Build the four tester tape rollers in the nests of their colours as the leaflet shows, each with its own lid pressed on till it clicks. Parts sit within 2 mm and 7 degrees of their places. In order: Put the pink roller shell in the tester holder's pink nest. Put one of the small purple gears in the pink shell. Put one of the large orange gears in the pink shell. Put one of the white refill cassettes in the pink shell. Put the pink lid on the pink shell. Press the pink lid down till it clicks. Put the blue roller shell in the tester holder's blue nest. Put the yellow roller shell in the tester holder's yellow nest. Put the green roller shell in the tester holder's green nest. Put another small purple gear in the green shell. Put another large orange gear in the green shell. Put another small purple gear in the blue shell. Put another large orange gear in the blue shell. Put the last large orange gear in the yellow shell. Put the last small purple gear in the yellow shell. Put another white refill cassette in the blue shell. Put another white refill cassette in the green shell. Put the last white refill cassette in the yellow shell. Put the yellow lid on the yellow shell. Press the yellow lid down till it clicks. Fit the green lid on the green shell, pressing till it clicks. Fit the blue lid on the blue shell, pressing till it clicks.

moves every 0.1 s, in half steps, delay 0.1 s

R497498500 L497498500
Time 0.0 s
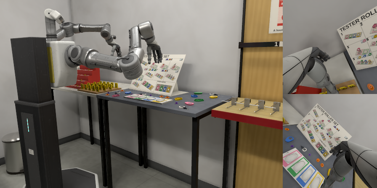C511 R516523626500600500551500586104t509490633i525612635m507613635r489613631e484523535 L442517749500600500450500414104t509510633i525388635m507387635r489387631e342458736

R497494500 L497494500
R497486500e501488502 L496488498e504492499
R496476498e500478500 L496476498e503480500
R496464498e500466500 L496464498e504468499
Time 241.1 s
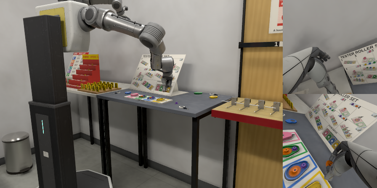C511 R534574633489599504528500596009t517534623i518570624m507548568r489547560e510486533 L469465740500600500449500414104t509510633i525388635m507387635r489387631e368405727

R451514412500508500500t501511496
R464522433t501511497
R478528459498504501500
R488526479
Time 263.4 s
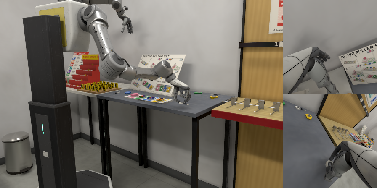C511 R555580575500600500600500492012t516531623i518572624m507548568r489546561e463521518 L469465740500600500449500414104t509510633i525388635m507387635r489387631e368405727

R496488501
R490480507500492500500
R483476517500482500500
R471472531500468500500
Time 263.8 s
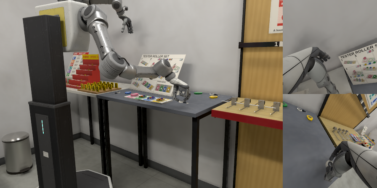C511 R554578576500600500600500496012t516531623i518572624m507548568r489546561e463520517 L469465740500600500449500414104t509510633i525388635m507387635r489387631e368405727

R460474544502456499500e511458467
R451474555502444499500i501492497
R447478563500438500500t501509497i502491497
R444484570500436500500t501510497i502490497r500501499
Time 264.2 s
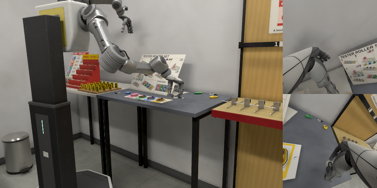C511 R546573586501600500596500529012t516532623i518571624m507548568r489546561e464512511 L468464740500600500449500414104t509510633i525388635m507387635r489387631e368405727

R443490575501434502500t501511497i502489496
R445496581501434502500t501512496i501488495
R447500587501436502500t501513495i502487494
R449504586501436502500t501513495
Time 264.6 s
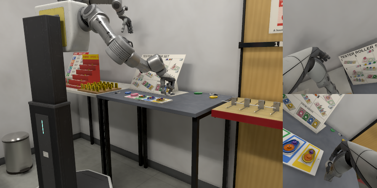C511 R535572602501600499573500568012t517532623i518571624m507548568r489547560e473503508 L468465740500600500450500414104t509510633i525388635m507387635r489387631e368405727

R450504581504436502500t501513496
R449504569504440502500t501513496
R448502555501442502500
R449502542501444502500
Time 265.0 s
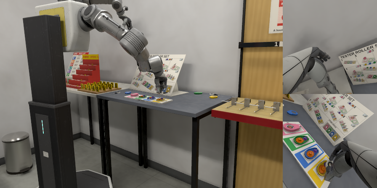C511 R525573617501600500538500593012t517532623i518571624m507548568r489547560e489494514 L469465740500600500449500414104t509510633i525388635m507387635r489387631e368405727

R451502535501446502500
R451502531501448502500
R454504528501452502500
R462508523501460502500
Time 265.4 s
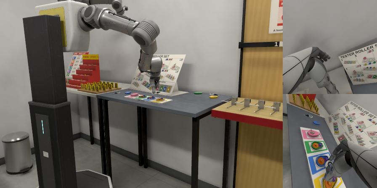C511 R515574625501600500500500600012t517532623i518571624m507548568r489547560e503483522 L469464740500600500450500414104t509510633i525388635m507387635r489387631e368405727

R471512518501468502500
R481516511501480502500
R491518504501490502500
R493516500t501511496i501489495m500501499
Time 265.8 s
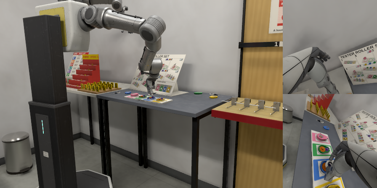C511 R510578628501600500481500598012t517532623i518571624m507548568r489547560e511479530 L469465740500600500449500414104t509510633i525388635m507387635r489387631e368405727

R496510501t501508498i500492497
Rt501506498i501493497
Rm500499501
hold
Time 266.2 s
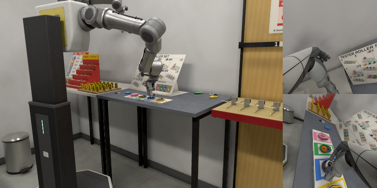C511 R510580628500600501480499598012t516531623i518571624m507549567r489547560e511480531 L469464740500600500449500414104t509510633i525388635m507387635r489387631e368405727

Rt501507498i501494498r500499501
hold
hold
R497498500499498498500
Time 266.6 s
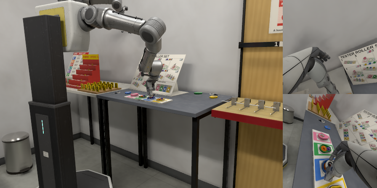C511 R510580628500600501480499598012t516531623i518571624m507548568r489546561e511480531 L469465740500600500450500414104t509510633i525388635m507387635r489387631e368405727

R497500500
R497504500500498500500
R496506498
R496506498
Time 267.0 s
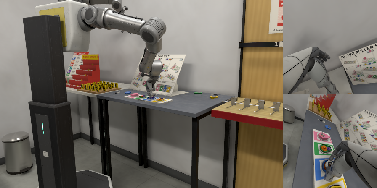C511 R510581628500600500479500598012t516532623i518571624m507548568r489546561e512480532 L469465740500600500449500414104t509510633i525388635m507387635r489387631e368405727

R496506498
hold
R497500500
hold
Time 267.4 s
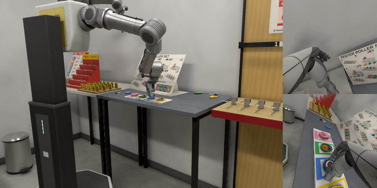C511 R510582628500600500479500598012t517532623i518571624m507548568r489546561e512481532 L469464740500600500449500414104t509510633i525388635m507387635r489387631e368405727

hold
R497502500
R497506500
Ri501493497
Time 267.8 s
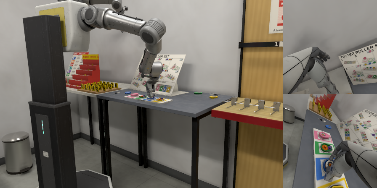C511 R510582628500600500479500598012t516531623i518571624m507548568r489546561e511481532 L468464740500600500449500414104t509510633i525388635m507387635r489387631e368405727

Rt502509497i501492497
Rt502510497i501491497r500501499
Rt502512497i501490497m500501499
Rt502514496i501489496
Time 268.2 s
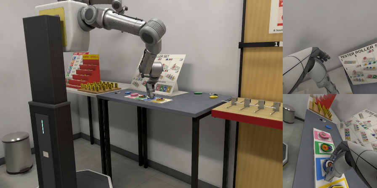C511 R510582628500600501479500598012t516531623i518570623m507548568r489547561e511482532 L468465740500600500449500414104t509510633i525388635m507387635r489387631e368405727

R496504498500492500500i502488496
R496504498500486500500
R499504498497488500500
R499504498497498500500
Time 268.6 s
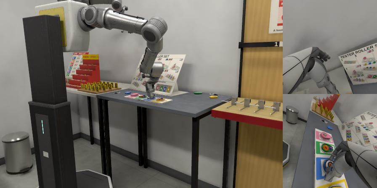C511 R510583628500600501473499596012t516531623i518570624m507549568r489547560e514479535 L468464740500600500450500414104t509510633i525388635m507387635r489387631e368405727

R497502500500514500500
R496502498500528500500
R496502498500524500500
hold
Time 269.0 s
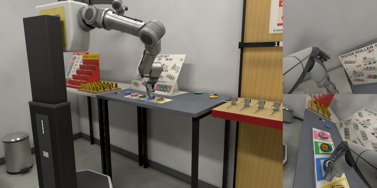C511 R509583628500600500484500599012t516531623i518571624m507549568r489547560e510483532 L468465740500600500449500414104t509510633i525388635m507387635r489387631e368405727

R499502498500494500500
R499500498499486498500
hold
R499500498500496500500
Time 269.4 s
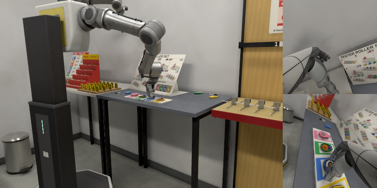C511 R510583628500600500480500598012t516532623i518571624m507549568r489547560e511483532 L469465740500600500449500414104t509510633i525388635m507387635r489387631e368405727

hold
hold
hold
hold
Rt502510497i501490496
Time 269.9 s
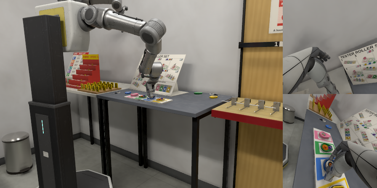C511 R510583628500600500479500598012t517532623i518571624m507549568r489547560e512482533 L468464740500600500449500414104t509510633i525388635m507387635r489387631e368405727

Rt500503499i500497499
Rt500499500i500501500
hold
Rt500499500i500502500
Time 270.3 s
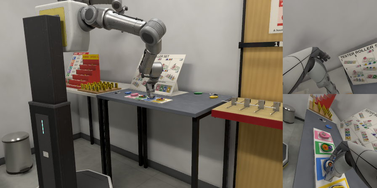C511 R510583628500600500479500598013t516531623i518571624m507549568r489547560e512482533 L468464740500600500450500414104t509510633i525388635m507387635r489387631e368405727

Rt500498500
Rt499496500i499504500
Rt499493500i499508500m500499504r500499503
Rt499494500i499509500m500498507r500497506
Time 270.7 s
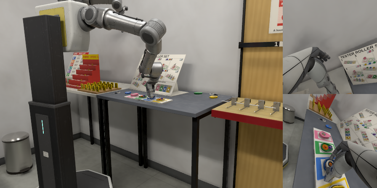C511 R510583628500600500479500598017t516528623i518574624m507549568r489547560e512482533 L469465740500600500449500414104t509510633i525388635m507387635r489387631e368405727

Rm500498508r500497507
Ri499500500m500499507r500498507
Ri500497500m500500505
Rm500500504r500500503
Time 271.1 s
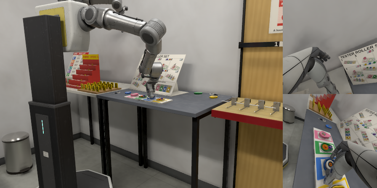C511 R510583628500600500479500598024t515523623i517581624m507547577r489543569e512482533 L469465740500600500449500414104t509510633i525388635m507387635r489387631e368405727

R496494498
R496492498r500500501
R497488500
R500484500
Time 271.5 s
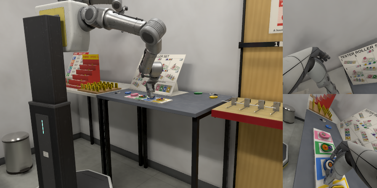C511 R510582628500600500479500598023t515523623i517578624m507547580r489543571e512481532 L469464740500600500449500414104t509510633i525388635m507387635r489387631e368405727

R504476502
R508472501
R510476503
R508482501
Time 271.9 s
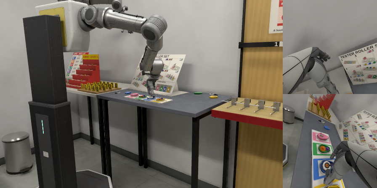C511 R511578628500600500479500598023t515523623i517578624m507547580r489543571e513478533 L469464740500600500449500414104t509510633i525388635m507387635r489387631e368405727

R503488500
R502492499
hold
hold
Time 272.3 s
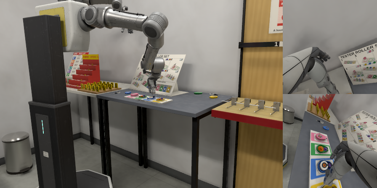C511 R513576629500600500479500598023t515523623i517578624m507547580r489543571e514474534 L469465740500600500449500414104t509510633i525388635m507387635r489387631e368405727

hold
R489494508500496500500t500498500i500502500
R480488520500490500500
R464478539500482500500
R448472557500474500500
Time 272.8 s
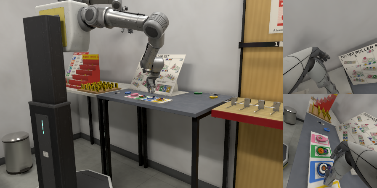C511 R510575631500600500474500597025t515522623i517580624m507547580r489543571e515474535 L469464740500600500450500414104t509510633i525388635m507387635r489387631e368405727

R433466578500464500500
R421462589500458500500
R416466595500454500500
R413478598500452500500
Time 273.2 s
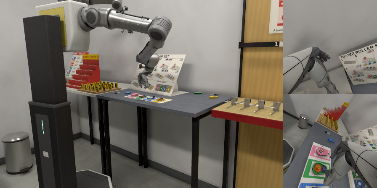C511 R497568647501600500451500587026t515521623i517580624m507547580r489543571e521477547 L469465740500600500450500414104t509510633i525388635m507387635r489387631e368405727

R414492599500452500500
R414502599500454500500
R412510600500454503500
R414516599500454503500
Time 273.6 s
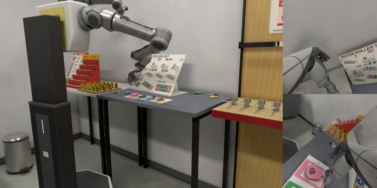C511 R480568668501600500424501565026t515521623i517580624m507547580r489543571e525489570 L469465740500600500449500414104t509510633i525388635m507387635r489387631e368405727

R414518599500454500500
R414520599502454499500
R414520599502454499500
R417522594500456500500
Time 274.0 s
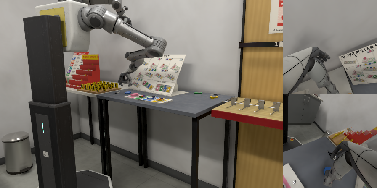C511 R462573689500600500407500537026t515521623i517580624m507547580r489543571e520499600 L469465740500600500450500414104t509510633i525388635m507387635r489387631e368405727

R430522580500462500500
R442524564500470500500
R462526540502480499500
R480524520502490499500
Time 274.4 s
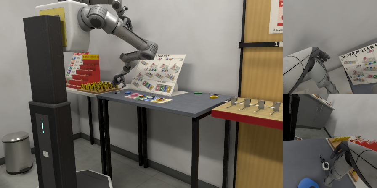C511 R449578704500600499401500512026t515521623i517580624m507547580r489543571e509504626 L468465740500600500449500414104t509510633i525388635m507387635r489387631e368405727

R493516507502496499500
R498510501
hold
hold
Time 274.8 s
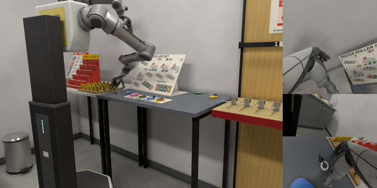C511 R447582706500600500400500509026t515521623i517580624m507547580r489543571e505506630 L468464740500600500449500414104t509510633i525388635m507387635r489387631e368405727

hold
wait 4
R498500497
hold
hold
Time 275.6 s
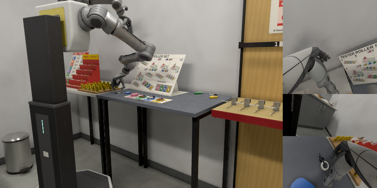C511 R447582706500600500400500509026t515521623i517580624m507547580r489543571e505506630 L468465740500600500449500414104t509510633i525388635m507387635r489387631e368405727

hold
R500504493
R500510490
R499516486
R498518487
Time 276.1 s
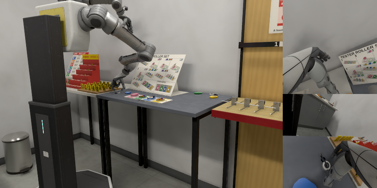C511 R448583705500600500400500509026t515521623i517580624m507547580r489543571e505507629 L468465740500600500449500414104t509510633i525388635m507387635r489387631e368405727

R499518491
R498512497
R497506500
hold
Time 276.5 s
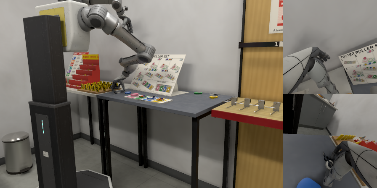C511 R448587703500600500400500509026t515521623i517580624m507547580r489543571e505508628 L468464740500600500449500414104t509510633i525388635m507387635r489387631e368405727

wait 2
Rt501504500i500496500
Rt501505500i500495500
Rt501505500i501495500
Rt501505500i501495500
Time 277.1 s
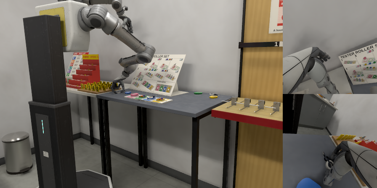C511 R448587703500600500400500509021t515524623i517577624m507547580r489543571e505509628 L468465740500600500449500414104t509510633i525388635m507387635r489387631e368405727

Rt501505500i501495500
Rt501505500i500495500
Rt501505500i500495500
Rt500501499i500499499
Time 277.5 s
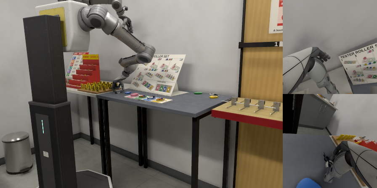C511 R448587703500600500400500509013t516530623i518571624m507547580r489543571e505509628 L468465740500600500449500414104t509510633i525388635m507387635r489387631e368405727

Rt501506498i501495498m500500499r500500499
Rt501510497i502491496m500500496r500500497
Rt501511497i502490496
Rt501507498i501493498m500500496r500500497
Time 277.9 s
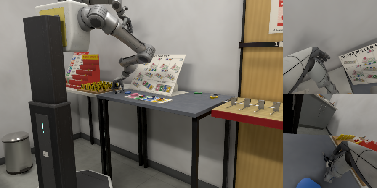C511 R448587703500600500400500509012t516530622i518571624m507547579r489543570e505509628 L468465740500600500449500414104t509510633i525388635m507387635r489387631e368405727

Rt500505498i500495498m500500497r500500497
Rt500505498m500500497r500500497
Rm500500497r500500497
Rm500500497r500501497
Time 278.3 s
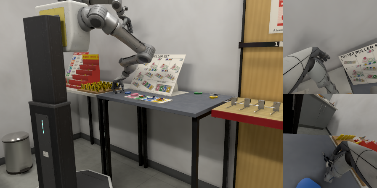C511 R448587703500600500400500509012t516530622i518571624m507547574r489543566e505509628 L468465740500600500449500414104t509510633i525388635m507387635r489387631e368405727

hold
Rm500501497r500501498
hold
R499496498m500501498r500501498
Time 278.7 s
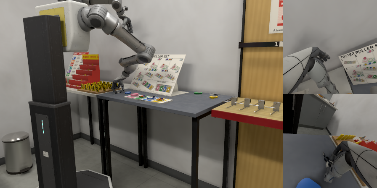C511 R448587703500600500400500509012t516530622i518571623m507547571r489545563e505509628 L468465740500600500449500414104t509510633i525388635m507387635r489387631e368405727

hold
R497494500
R497494500
R499488498
